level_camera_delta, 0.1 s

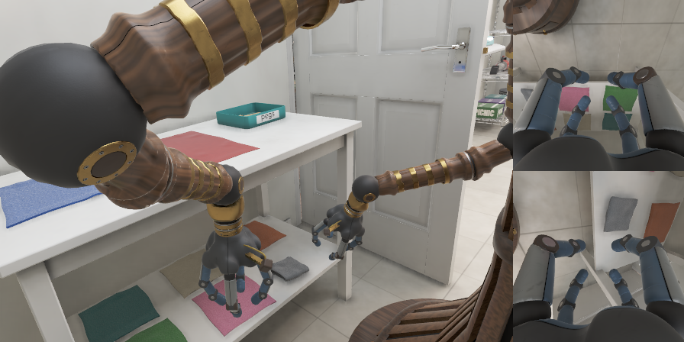R 200 690 1001, -30 89 34, 11 -32 94, 72, tips 0 -46 179, 46 0 179, 0 46 179, -46 0 179. L -91 542 609, 0 100 0, -5 0 -100, 54, tips 0 37 179, 37 0 179, 0 -37 179, -37 0 179. Camera 1107, -3 36 93, 100 9 0

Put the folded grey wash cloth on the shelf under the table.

done
